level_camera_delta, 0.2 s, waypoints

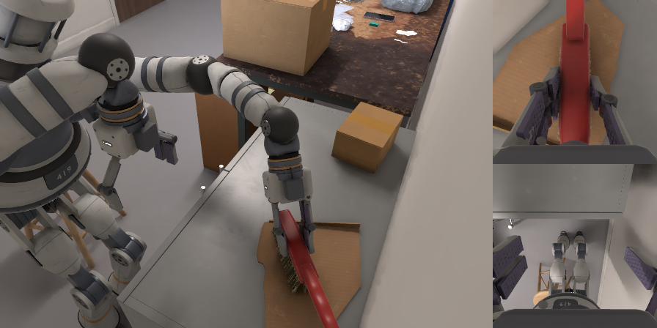R -183 450 430, 0 100 0, -47 0 -88, 120. L 91 586 395, 14 82 -56, -97 0 -24, 35. Camera 646, 0 69 73, 100 1 0

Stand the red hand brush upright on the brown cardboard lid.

R500500500 L500502500500500500491
